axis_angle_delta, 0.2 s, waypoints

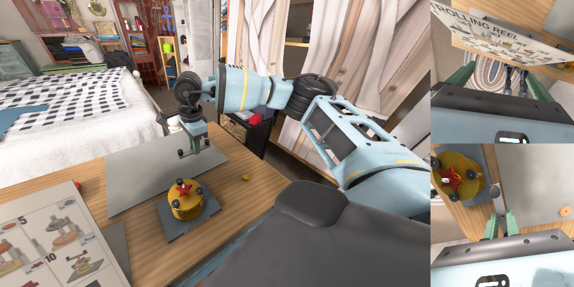R 527 -230 165, 0 1 -100, 100 -9 0, 17. L 436 283 338, 0 0 -100, 0 -100 0, 110. Base. Head -38 39. Camera 184 -53 495, 61 -48 -63, -62 -79 0

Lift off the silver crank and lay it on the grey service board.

right position: 3.7 -4.0 -0.4; rotation: -0.44 -0.56 -0.71 0.7; gripper: 0.9
left position: 0.0 0.0 0.0
base: 0.0 0.0 0.0
